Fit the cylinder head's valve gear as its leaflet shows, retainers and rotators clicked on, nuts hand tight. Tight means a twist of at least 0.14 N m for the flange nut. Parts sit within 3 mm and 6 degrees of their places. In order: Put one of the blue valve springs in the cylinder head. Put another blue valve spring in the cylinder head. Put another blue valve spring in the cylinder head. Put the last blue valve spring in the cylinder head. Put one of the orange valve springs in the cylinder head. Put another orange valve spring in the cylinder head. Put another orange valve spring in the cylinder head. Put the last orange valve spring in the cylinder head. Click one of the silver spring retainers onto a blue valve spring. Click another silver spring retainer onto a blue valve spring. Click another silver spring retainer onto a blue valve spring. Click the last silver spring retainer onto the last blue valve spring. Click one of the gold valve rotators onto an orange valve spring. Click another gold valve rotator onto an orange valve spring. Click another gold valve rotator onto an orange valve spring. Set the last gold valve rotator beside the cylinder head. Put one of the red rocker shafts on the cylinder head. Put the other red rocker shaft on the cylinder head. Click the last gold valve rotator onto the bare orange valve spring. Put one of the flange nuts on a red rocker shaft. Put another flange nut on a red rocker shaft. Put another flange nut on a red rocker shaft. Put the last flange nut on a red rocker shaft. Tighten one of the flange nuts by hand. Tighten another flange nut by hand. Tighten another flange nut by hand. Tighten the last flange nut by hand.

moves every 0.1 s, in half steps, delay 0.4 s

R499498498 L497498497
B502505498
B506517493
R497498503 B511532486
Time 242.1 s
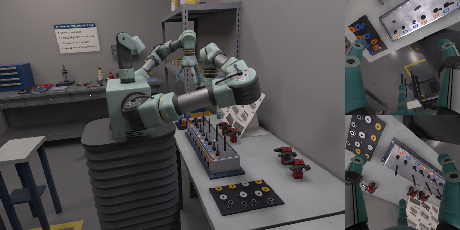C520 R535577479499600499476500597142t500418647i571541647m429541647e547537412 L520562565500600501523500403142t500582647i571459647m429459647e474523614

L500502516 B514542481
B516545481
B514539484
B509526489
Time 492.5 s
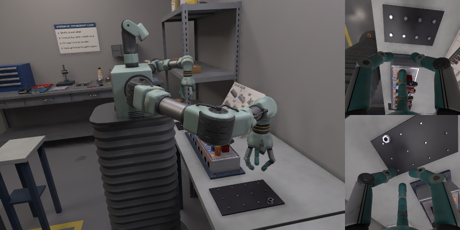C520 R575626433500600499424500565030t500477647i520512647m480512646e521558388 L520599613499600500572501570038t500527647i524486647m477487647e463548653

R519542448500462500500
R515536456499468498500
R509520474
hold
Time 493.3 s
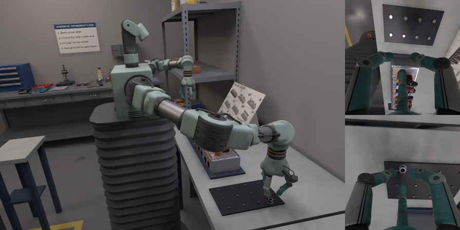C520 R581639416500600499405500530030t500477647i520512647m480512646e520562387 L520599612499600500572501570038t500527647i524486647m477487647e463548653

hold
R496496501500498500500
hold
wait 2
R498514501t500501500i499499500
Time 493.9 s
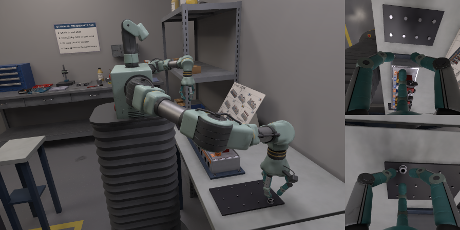C520 R581639416500600499405501530030t500477647i520512647m480512646e520562387 L520599613499600500572501570038t500527647i524486647m477487647e463548653

R498530501m501500500
R496544501
R496544501t500504500i496498500m503498500
R497534500t500511500i491495500m509494500
Rt500504498i495497498m504497498
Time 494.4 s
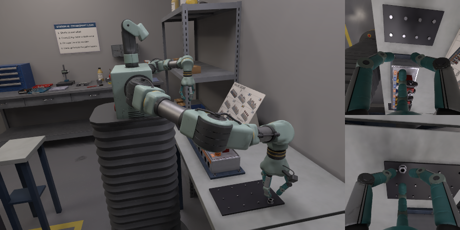C520 R581641417500600499404501529030t500477647i519511647m480512646e520563388 L520599613499600500572501570038t500527647i524486647m477487647e463548653

R497504500t500502500i498499500m502499500
R497498500t500502499i498499499m502499499
Rt500509497i490494495m510495496
Rt500514494i483490490m517490491
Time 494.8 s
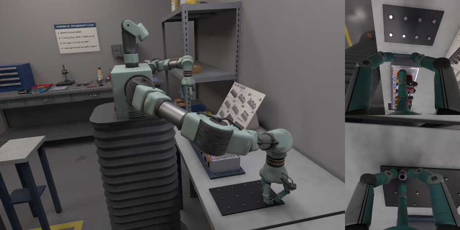C520 R581648417500600499404500529017t500484647i514508647m485508647e520566389 L520599613499600500572501570038t500527647i524486647m477487647e463548653

Rt500516492i480489488m519489488
Ri481489488 L499498498500498500500
L503498487500486500500
R498492501 L508500475500474500500
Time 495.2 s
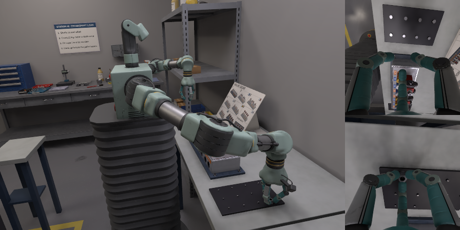C520 R581649417500600499404501529013t500486646i512507646m487508646e520566389 L520599613499600500572501570038t500527647i524486647m477487647e463548653

R498490501 L513500466500464500500
R497484500 L515500462500458500500
R497470500500502500500 L515500462500456500500
R497452500500504500500 L515500462500456500500
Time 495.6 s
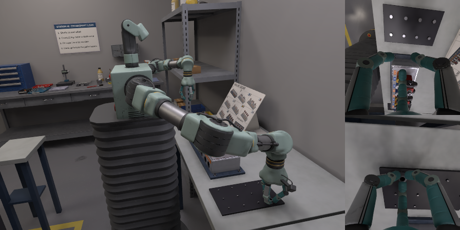C520 R581648417500600499404501529011t500487646i512507646m488507645e520566389 L521599612499600500568501573038t500527647i524486647m477487647e465548653

R492426515502506499500 L513500463500458500500
R483410533500508500500 L512498461500458500500
R471408561500508500500 L512500461499456498500
R461420585500510500500 L515500462499456498500
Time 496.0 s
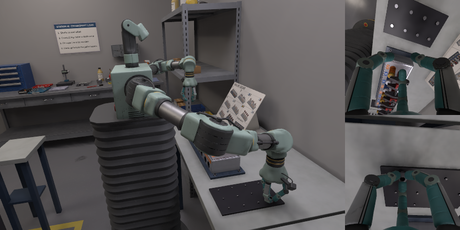C520 R581645417500600499405501530011t500487646i512507646m488507645e520564388 L524600605499600500548501588038t500527647i524486647m477487647e472550650

R455432598500510500500 L515502462500456500500
R456436603501510502500 L516500460500458500500
R456436603501508502500 L516500460500458500500
R453438602501508502500 L516500460500458500500
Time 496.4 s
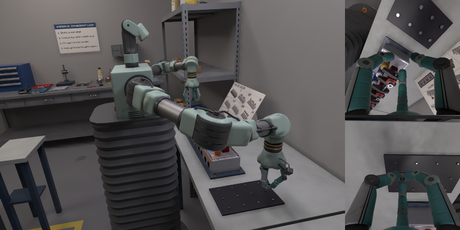C520 R578631423501600499406501534011t500487646i511507645m488507645e519558386 L527600598499600500522501597038t500527647i524486647m477487647e479552648

R453438602500508500500 L513500460500456500500
R451436601500510500500e548476548 L513498460500456500500
R453438602501510502500 L513498460499456498500
R451442604501510502500 L513502460500458500500t500499500i499500500
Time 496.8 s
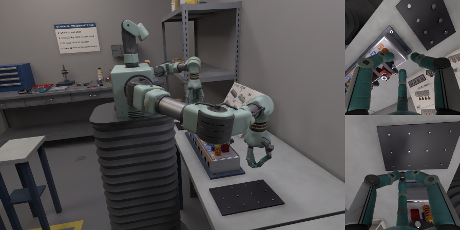C520 R570619442501600499408501540011t500487646i511507645m488507645e524555390 L530601591499600499496501600038t500527647i524486647m477487647e487554644

R455456608501508502500 L512506461500458500500
R462464613500508500500 L513504460500458500500i498501499m502501499
R468480618500508500500 L513504463500456500500i499501500m501500500
R472492623501510502500 L513506463500456500500
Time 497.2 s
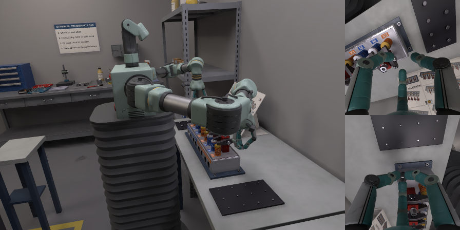C520 R562608460501600499411501545011t500487646i511507645m488507645e532551398 L533601583500600499469501595038t500527647i524486647m477487647e494556639

R474500624501510502500 L514506464500458500500t500496499i496503499m504502499
R475500623501510502500 L516506463500458497500t500497500i498501500m502501500
R478500620500508500500 L512508464500460497500t500496499i495503498m505503498
R479500615500508500500 L509508467500464500500t500501500i500499500m499500500
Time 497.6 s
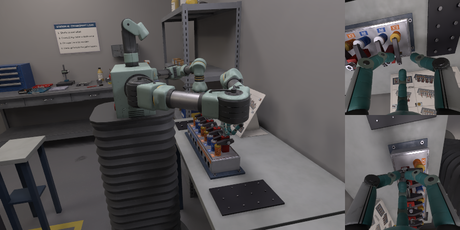C520 R555603480501600499413501550011t500487646i511507645m488507645e543551415 L536602576499600499445500583036t500526647i522487647m478487646e501560634

R482506591500506500500 L505504478500476500500t500500501i501499501m499500501
R485508563 L501500489
R490508529502502499500
hold
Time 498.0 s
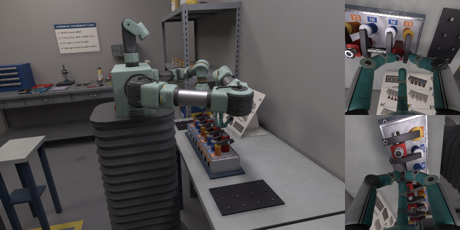C520 R551603503500600499416501555011t500487646i511507645m488507645e551553436 L539604570500600499425501566028t500523646i519489646m481489645e506563628

hold
hold
hold
Ri482490489m518488489
